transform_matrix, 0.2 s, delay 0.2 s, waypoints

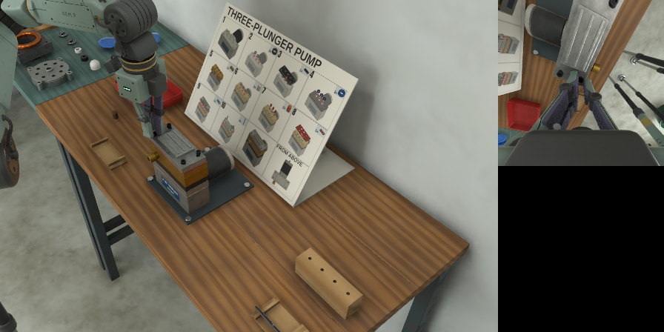R 541 -1 160, 0 0 -100, -91 -41 0, 8. Base. Camera 246 -791 826, 41 60 -69, 82 -57 -1
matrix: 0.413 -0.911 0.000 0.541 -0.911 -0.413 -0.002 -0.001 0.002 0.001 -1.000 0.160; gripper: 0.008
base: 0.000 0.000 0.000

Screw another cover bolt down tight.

matrix: 0.176 -0.984 -0.002 0.543 -0.984 -0.176 -0.002 0.000 0.002 0.002 -1.000 0.160; gripper: 0.000
